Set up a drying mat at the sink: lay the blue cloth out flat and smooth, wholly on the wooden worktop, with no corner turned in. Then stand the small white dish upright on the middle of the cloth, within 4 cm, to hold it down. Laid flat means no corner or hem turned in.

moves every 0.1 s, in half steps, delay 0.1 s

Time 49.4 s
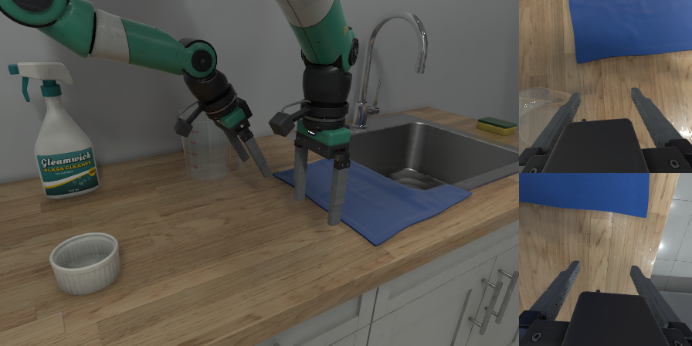C525 R524580385500600500551500414080e503475346 L499579427541588524551500414080e426499383

hold
R504500504502500498500 L508498497
R511502511508498495500 L520496495
R521502519511496491500 L532492494
R528502524515494487500 L538488497
R534498530517494483500 L543484507
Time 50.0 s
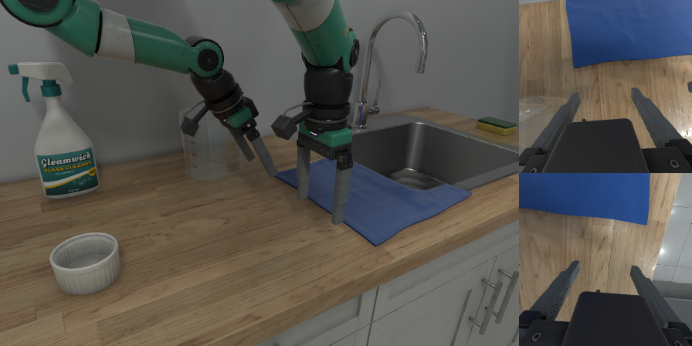C525 R526580387504600505552502415080e503477345 L503578426541588524551500414080e427499384

R538494532519492481500 L545484515
R544490531521490477500 L547482521
R546486531522488474500 L548482523
R546482529520488475500 L548482525
R548474529520488473500 L548482527
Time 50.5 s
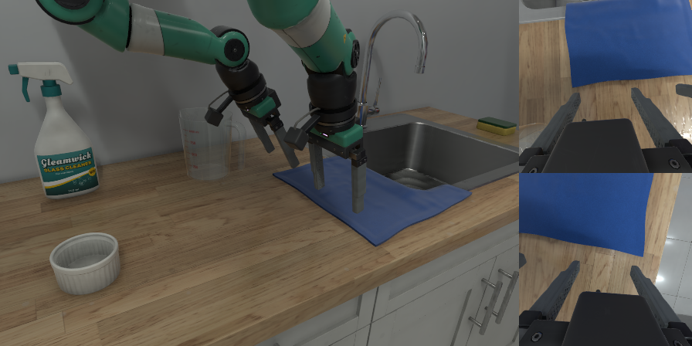C525 R536578394519596521559506420080e500483338 L514574429541588524551500414080e436498389

R546470527518488473500 L548482529
R544470525516486471500 L546482527
R542470523514486473500 L544486525
R537472520512488475500 L539488521
R527478512509492483500 L527492516
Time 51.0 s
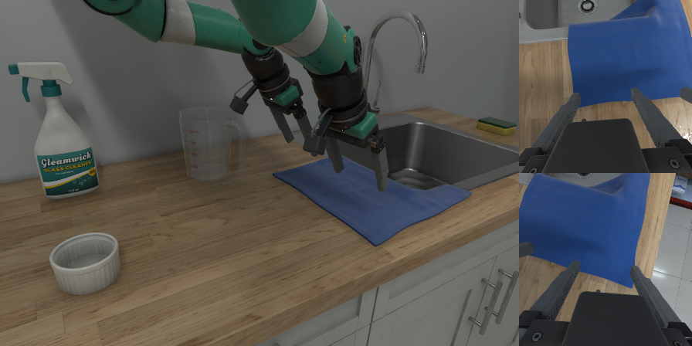C525 R546571400536586536568502427080e497488332 L524570436541588524551500414080e447495394

R514488507505496490500
L504498502
hold
hold
hold
